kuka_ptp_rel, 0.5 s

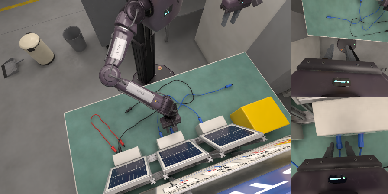R joints 47 66 -71 89 -52 -30 129, 509 -419 57, 31 -17 -94, -48 -88 0, 36. L joints 148 21 -113 106 -71 47 145, 422 47 482, 8 -5 -100, -48 -88 1, 36. Torso joints 881. Base. Camera 578 -641 1092, -29 25 -92, 74 67 -6

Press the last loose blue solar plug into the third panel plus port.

R: PTP_REL {A1 0.64, A2 1.72, A3 1.09, A4 3.91, A5 -2.83, A6 -0.46, A7 1.70}
L: PTP_REL {A1 0.02, A2 0.05, A3 0.01, A4 0.05, A5 0.00, A6 0.00, A7 0.01}
